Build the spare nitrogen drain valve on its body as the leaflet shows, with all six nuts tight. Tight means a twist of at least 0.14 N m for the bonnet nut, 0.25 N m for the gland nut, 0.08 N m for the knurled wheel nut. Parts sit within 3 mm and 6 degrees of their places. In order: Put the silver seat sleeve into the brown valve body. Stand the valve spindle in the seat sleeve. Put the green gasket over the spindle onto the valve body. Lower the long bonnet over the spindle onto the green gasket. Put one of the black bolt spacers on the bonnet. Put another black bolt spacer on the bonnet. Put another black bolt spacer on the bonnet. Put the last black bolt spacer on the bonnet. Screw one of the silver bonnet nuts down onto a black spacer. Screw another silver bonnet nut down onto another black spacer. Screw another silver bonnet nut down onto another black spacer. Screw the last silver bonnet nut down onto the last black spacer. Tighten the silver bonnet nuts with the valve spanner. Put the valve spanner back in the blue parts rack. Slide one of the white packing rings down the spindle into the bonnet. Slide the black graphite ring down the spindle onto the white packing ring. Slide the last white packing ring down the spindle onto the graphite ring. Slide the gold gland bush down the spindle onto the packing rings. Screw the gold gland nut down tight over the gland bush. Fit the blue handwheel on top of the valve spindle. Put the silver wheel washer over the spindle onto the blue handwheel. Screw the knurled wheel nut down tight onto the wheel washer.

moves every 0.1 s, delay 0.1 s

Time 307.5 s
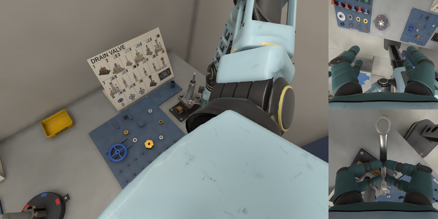C558 R552656357500600500482500402003t519491609i519510609m481510609r481490609e551525346 L397520239500600500561500579100t519558631i519442631m481442631r481558631e417498173 E448558

R500499496501505500500i498486488m498485487r498514488
R500499495500506500500i498486488m498485487r498514488
R499499495500506500500i498486488m498485487r498514488
R499499494500507500500i498486488m498485487r498514488
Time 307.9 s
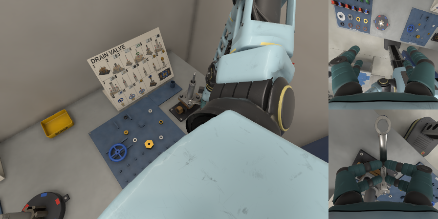C558 R552656356500600500476500403003t519491609i519510609m481510609r481490609e550525346 L397520239500600500561500579100t519558631i519442631m481442631r481558631e417498173 E448558

R499499494500508500500i498486488m498485487r498514488
R499499493500509500500i498486488m498485487r498514488
R499499493500509500500i498486488m498485487r498514488
R498499493500510500500i498486489m498485487r498514488
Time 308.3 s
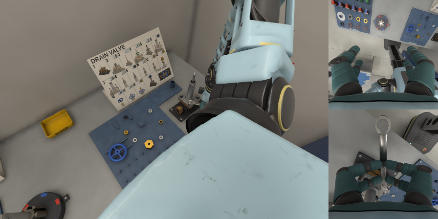C558 R551656354500600500467501406003t519491609i519510609m481510609r481490609e549525346 L397520239500600500561500579100t519558631i519442631m481442631r481558631e417498173 E448558

R498500493500510501500i498486489m498485487r498514488
R498500493500510501500i498486489m498485487r498514488
R498499493500510500500i498486489m498485487r498514488
R497499493500510500500i498486489m498485487r498514488
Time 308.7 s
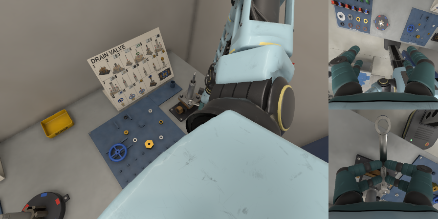C558 R550656352500600500456500410003t519491609i519510609m481510609r481490609e549525346 L397520239500600500561500579100t519558631i519442631m481442631r481558631e417498173 E448558

R497499493500510500500i498486488m498485486r498514488
R497499493500510500500i498486489m498485487r498514488
R497499493500510500500i498486489m498485487r498514488
R497499493500510500500i498486489m498485487r498514488
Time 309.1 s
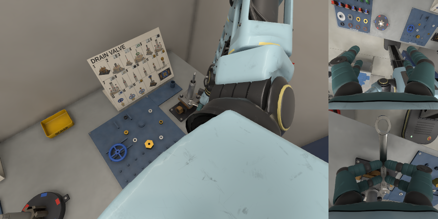C558 R549656350500600500445500417003t519491609i519510609m481510609r481490609e548524346 L397520239500600500561500579100t519558631i519442631m481442631r481558631e417498173 E448558

R497499494500510500500i498486488m498485486r498514488
R497499494500510500500i498486488m498485486r498514488
R496499494500510500500i498486488m498485486r498514488
R496500494500510501500i498486488m498485486r498514488
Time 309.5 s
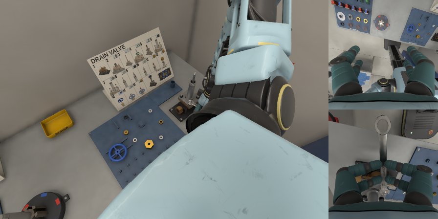C558 R548656348500600500435501424003t519491609i519510609m481510609r481490609e547524347 L397520239500600500561500579100t519558631i519442631m481442631r481558631e417498173 E448558

R496500494500510501500i498486488m498485486r498514488
R496500494500510501500i498486488m498485486r498514488
R496499494500510500500i498486488m498485486r498514488
R496499495500510500500i498486488m498485486r498514488
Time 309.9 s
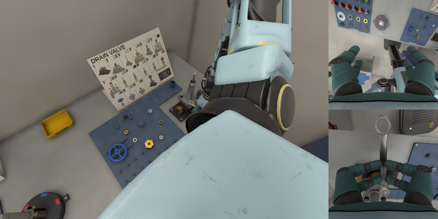C558 R546656346500600500426500432003t519491609i519510609m481510609r481490609e547525347 L397520239500600500561500579100t519558631i519442631m481442631r481558631e417498173 E448558

R495499495500510500500i498486488m498485486r498514488
R495499495500510500500i498486488m498485486r498514488
R495499495500510500500i498486488m498485486r498514487
R495499495500510500500i498486488m498485486r498514487
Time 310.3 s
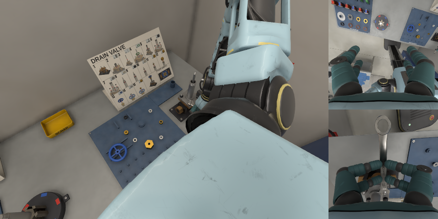C558 R545656344500600500419500442003t519491609i519510609m481510609r481490609e546525347 L397520239500600500561500579100t519558631i519442631m481442631r481558631e417498173 E448558

R495499495500510500500i498486488m498485486r498514487
R496499496500509500500i498486488m498485486r498514487
R495499496500510500500i498486488m498485486r498514487
R495499496500510500500i498486488m498485486r498514487
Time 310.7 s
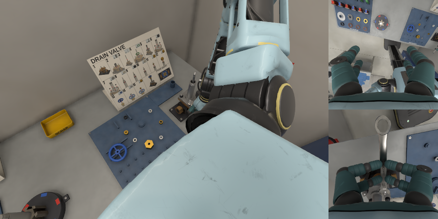C558 R543656343501600500412500452003t519491609i519510609m481510609r481490609e545525347 L397520239500600500561500579100t519558631i519442631m481442631r481558631e417498173 E448558

R495499496500510501500i498486488m498485486r498514487
R495499496500510501500i498486488m498485486r498514487
R495499496500510500500i498486488m498485486r498514487
R494499496500510500500i498486489m498485486r498514488
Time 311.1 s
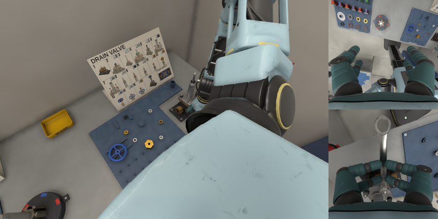C558 R541656342500600500407500463003t519491609i519510609m481510609r481490609e545525347 L397520239500600500561500579100t519558631i519442631m481442631r481558631e417498173 E448558

R494499497500510500500i498486489m498485486r498514488
R494499497500510500500i498486488m498485486r498514487
R494500497501510500500i498486488m498485486r498514487
R494500497501510500500i498486489m498485486r498514488
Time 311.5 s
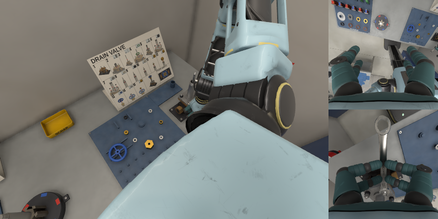C558 R538656341501600500403500474003t519491609i519510609m481510609r481490609e544525347 L397520239500600500561500579100t519558631i519442631m481442631r481558631e417498173 E448558

R494499497500510501500i498486488m498485486r498514487
R494499498500510501500i498486488m498485486r498514487
R494499498500510500500i498486489m498485486r498514488
R494499498500510500500i498486489m498485486r498514488
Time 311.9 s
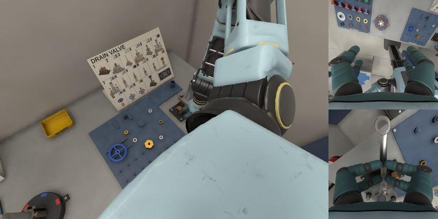C558 R536656340500600500401500486003t519491609i519510609m481510609r481490609e544525347 L397520239500600500561500579100t519558631i519442631m481442631r481558631e417498173 E448558

R494499498500510500500i498486489m498485486r498514488
R494499498500510500500i498486489m498485486r498514488
R496500499501508500500i498486489m498485486r498514488
R496499499501507500500i498486489m498485486r498514488
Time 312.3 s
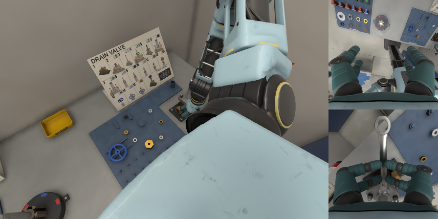C558 R534656340501600500400501498003t519491609i519510609m481510609r481490609e543525348 L397520239500600500561500579100t519558631i519442631m481442631r481558631e417498173 E448558

R497499499500506501500i498486489m498485486r498514488
R496499499500507501500i498486489m498485486r498514488
R497499499500506500500i498486489m498485486r498514488
R497499499501506500500i498486489m498485486r498514488e502501500
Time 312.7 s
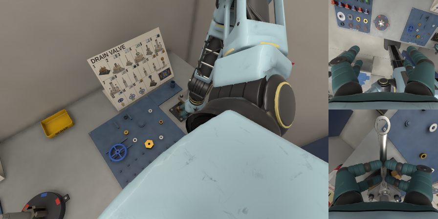C558 R532656340500600500400500506003t519491609i519510609m481510609r481490609e543526348 L397520239500600500561500579100t519558631i519442631m481442631r481558631e417498173 E448558

R497499499500506500500i498486489m498485486r498514488
R496499499500507500500i498486489m498485486r498514488e504501500
R496499499500507500500i498486489m498485486r498514488e502501500
R496499499501507500500i498486489m498485486r498514488
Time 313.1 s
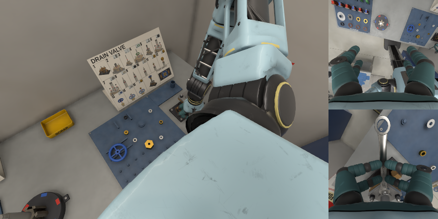C558 R531656340500600500401500513003t519491609i519510609m481510609r481490609e544526348 L397520239500600500561500579100t519558631i519442631m481442631r481558631e417498173 E448558

R497499499501506500500i498486489m498485486r498514488
R498499499500505500500i498486489m498485486r498514488
Ri498486489m498485486r498514488
Ri498486489m498485486r498514488
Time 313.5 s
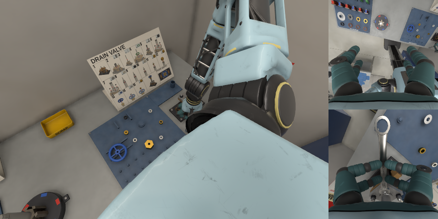C558 R530656340500600500402500519003t519491609i519510609m481510609r481490609e543526348 L397520239500600500561500579100t519558631i519442631m481442631r481558631e417498173 E448558

Ri498486489m498485486r498514488
Ri498486489m498485486r498514488
Ri498486489m498485486r498514488
R502499499501499500500i498486489m498485486r498514488
R504499499501496500500i498486489m498485486r498514488
R505499498500495500500i498486489m498485486r498514488
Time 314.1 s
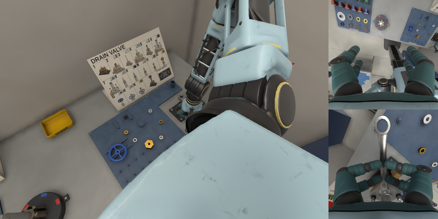C558 R530656340500600500401500517003t519491609i519510609m481510609r481490609e544526348 L397520239500600500561500579100t519558631i519442631m481442631r481558631e417498173 E448558

Ri498486489m498485486r498514488
Ri498486489m498485486r498514488
R501499499i498486489m498485486r498514488
Ri498486489m498485486r498514488
Ri498486489m498485486r498514488
Ri498486489m498485486r498514488e505500500
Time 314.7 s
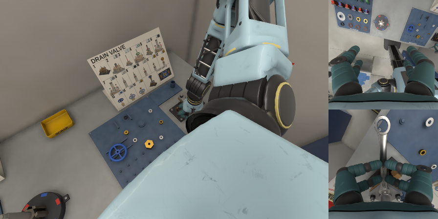C558 R531656340500600500401501514003t519491609i519510609m481510609r481490609e544526348 L397520239500600500561500579100t519558631i519442631m481442631r481558631e417498173 E448558

Ri498486489m498485486r498514488e517504498
Ri498486489m498485486r498514488e529506496
Rt500509494i498486489m498485486r498514488e536509493
Ri498486489m498485486r498514488e539512491
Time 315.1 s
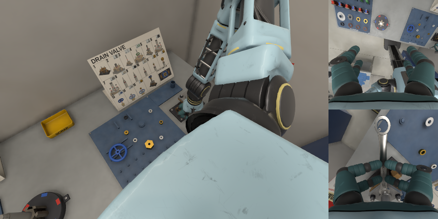C558 R531656340500600500401500514003t519491609i519510609m481510609r481490609e552528346 L397521239500600500561500579100t519558631i519442631m481442631r481558631e417499172 E448558

Ri498486489m498485486r498514488e539515489
Ri498486488m498485485r498514487e537516488
Ri498486488m498485485r498514487e534516487
Rt500509493i498486488m498485485r498514487e530516487
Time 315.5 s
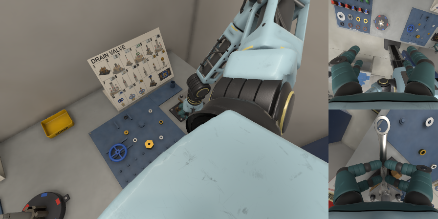C558 R531656340500600500401500514003t519491609i519510609m481510609r481490609e565533342 L397520239500600500561500579100t519558631i519442631m481442631r481558631e417499173 E448558

Ri498486488m498485485r498514487e525515488
Ri498486488m498485485r498514487e521514489
Ri498486489m498485486r498514488e518513490
Ri498486488m498485486r498514487e515512491
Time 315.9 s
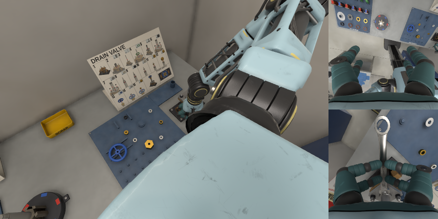C558 R531656340500600500401500514003t519491609i519510609m481510609r481490609e574537338 L397520239500600500561500579100t519558631i519442631m481442631r481558631e417498173 E448558

Ri498486489m498485486r498514488e512511492
Ri498486488m498485486r498514487e511511492
Ri498486488m498485486r498514487e512511491
Ri498486488m498485486r498514487e512510491
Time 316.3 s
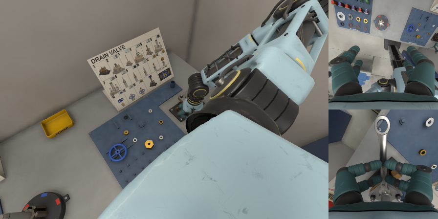C558 R531656340501600500401501514003t519491609i519510609m481510609r481490609e578541335 L397520239500600500561500579100t519558631i519442631m481442631r481558631e417498173 E448558

Ri498486488m498485486r498514487e511512491
Ri498486488m498485486r498514487e511511491
Ri498486489m498485486r498514488
Ri498486488m498485486r498514487
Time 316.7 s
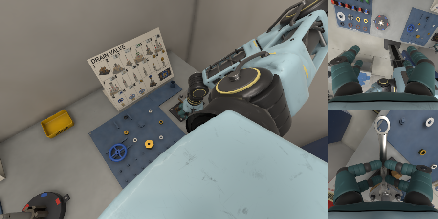C558 R531656340501600500401501514003t519491609i519510609m481510609r481490609e582545332 L397520239500600500561500579100t519558631i519442631m481442631r481558631e417498173 E448558

Ri498486488m498485486r498514487
Ri498486488m498485486r498514487
Ri498486488m498485486r498514487
Ri498486488m498485486r498514487
R501499498t500507495i498489491m498487489r498512490
R500499495500502500500i498490492m498489490r498510491
R501497491t500505496i498492493m498490491r498509492
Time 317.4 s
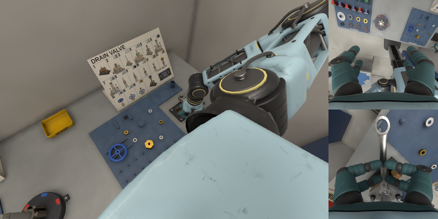C558 R531656340500600500401500514003t519491609i519510609m481510609r481490609e582545332 L397520239500600500561500579100t519558631i519442631m481442631r481558631e417499173 E448558

R502492485i498493494m498491492r498508493
R505487480t500504497i498493495m498491493r498507494
R509484477501499500500i498494496m498492494r498507495
R516483480500493500500i498494496m498493494r498507495
